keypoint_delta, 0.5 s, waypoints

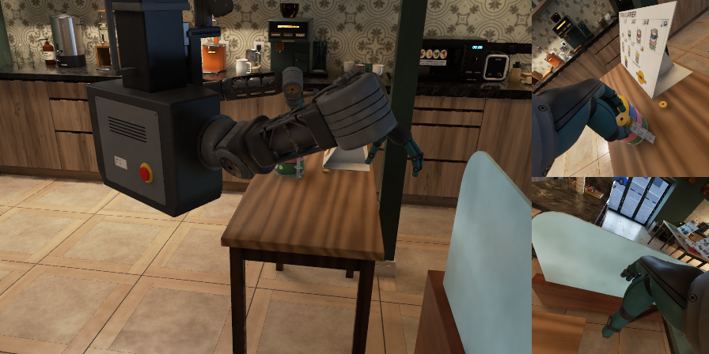R 315 385 1033, 5 99 14, 90 1 -43, 96, tips 15 -12 123, 21 106 124, 4 106 125, -13 107 122. L 127 459 1604, 0 100 0, -21 0 -98, 29, tips 16 -25 124, 24 -69 125, 6 -68 125, -10 -40 66. Base. Camera 1438, 0 38 93, 100 0 0

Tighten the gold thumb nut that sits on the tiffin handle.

R500501500 L500504501502500522496500477t501487497i499506498m499506498r500500498 B500500500
